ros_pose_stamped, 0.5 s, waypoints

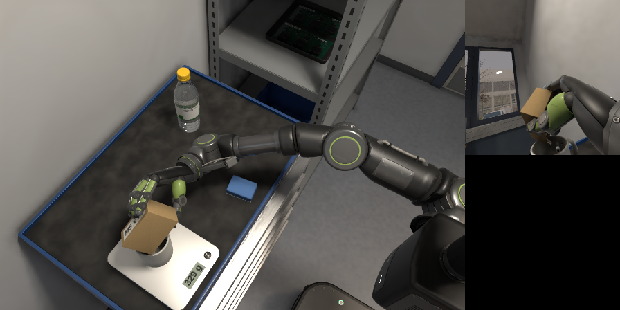R 568 197 195, -39 90 -18, 64 41 65, 63, tips 16 8 113, 25 89 113, 6 86 114, -12 86 111, -28 84 97. Camera 286 380 912, 27 -46 -85, -84 -54 2
pose: {position: {x: 0.5683, y: 0.1966, z: 0.1950}, orientation: {x: -0.169, y: -0.750, z: -0.516, w: 0.378}}
gripper: {position: 0.0634}
thumb: {thumb_x: 0.0157, thumb_y: 0.0080, thumb_z: 0.1134}
index: {index_x: 0.0246, index_y: 0.0893, index_z: 0.1125}
middle: {middle_x: 0.0061, middle_y: 0.0859, middle_z: 0.1145}
ring: {ring_x: -0.0115, ring_y: 0.0857, ring_z: 0.1112}
little: {little_x: -0.0284, little_y: 0.0843, little_z: 0.0968}

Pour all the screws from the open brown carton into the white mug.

pose: {position: {x: 0.5783, y: 0.1886, z: 0.1907}, orientation: {x: -0.182, y: -0.700, z: -0.540, w: 0.430}}
gripper: {position: 0.0509}
thumb: {thumb_x: 0.0174, thumb_y: 0.0329, thumb_z: 0.1103}
index: {index_x: 0.0239, index_y: 0.0829, index_z: 0.1135}
middle: {middle_x: 0.0065, middle_y: 0.0761, middle_z: 0.1135}
ring: {ring_x: -0.0117, ring_y: 0.0815, ring_z: 0.1111}
little: {little_x: -0.0287, little_y: 0.0856, little_z: 0.0963}
